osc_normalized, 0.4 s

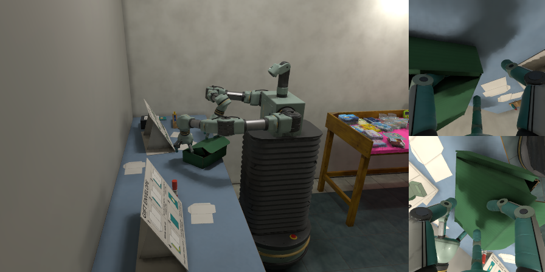R 447 -52 143, 35 -1 -94, -46 87 -17, 73, tips 0 -50 147, 31 11 142, -43 25 146. L 600 -24 65, -6 -34 -94, 100 -8 -3, 95, tips 0 58 147, 39 -33 147, -50 -29 147. Base. Camera 710 1680 896, -12 -91 -40, -99 13 0

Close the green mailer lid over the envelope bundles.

[0.036, -0.012, 0.057, 0.000, 0.000, 0.000, -0.46, 0.000, 0.000, 0.000, 0.056, 0.041, -0.018, 0.000, 0.000, 0.000, 0.000, 0.002, 0.006, 0.000, 0.000, 0.000, -0.58, 0.000, 0.000, 0.000, 0.046, 0.007, -0.015, 0.000, 0.000, 0.000, 0.000, 0.000, 0.000]
